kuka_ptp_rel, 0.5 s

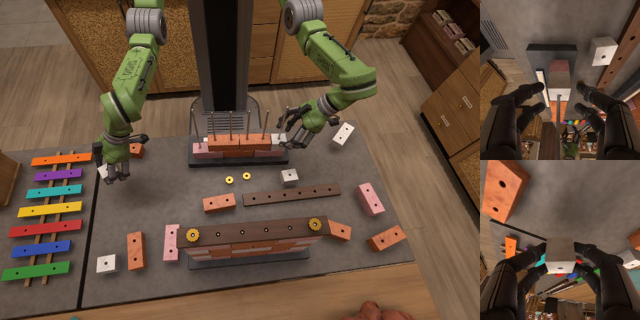R joints 3 18 40 41 7 -104 -5, 649 -337 104, 19 -44 -88, 85 52 -8, 33, tips 19 -24 146, 18 25 146, -18 25 146, -18 -24 146. L joints 15 7 57 36 83 -135 -137, 563 190 130, 1 -54 -84, 100 0 1, 49, tips 19 32 147, 18 -32 146, -18 -32 146, -18 33 147. Torso joints 726. Base. Camera 995 10 782, -48 5 -88, 5 100 2

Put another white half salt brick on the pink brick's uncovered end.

R: PTP_REL {A1 -0.08, A2 -1.96, A3 5.92, A4 2.54, A5 11.81, A6 -11.30, A7 -13.43}
R: GRIP(18.3)
L: PTP_REL {A1 0.01, A2 -0.14, A3 0.59, A4 -0.14, A5 0.37, A6 -0.46, A7 0.48}
L: GRIP(48.5)
SET_torso({t1 -2.8})
